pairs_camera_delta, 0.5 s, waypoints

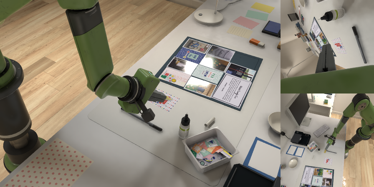R 68 13 801, 64 16 75, -52 80 28, 0. Camera 683, 0 -72 -69

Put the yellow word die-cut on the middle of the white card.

position x=+1 y=-31 z=+84 rotation rx=-0.7 ry=-5.1 rz=-2.7
